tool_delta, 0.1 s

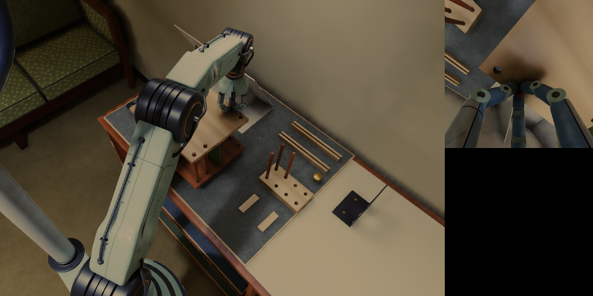R 32 813 705, -2 100 1, -85 -2 52, 8, tips 0 -11 147, 11 6 147, -11 6 147. Base. Camera 1876, 0 83 56, 100 0 0

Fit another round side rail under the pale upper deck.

R500500500500500500497i500500500m501500500 B500500500
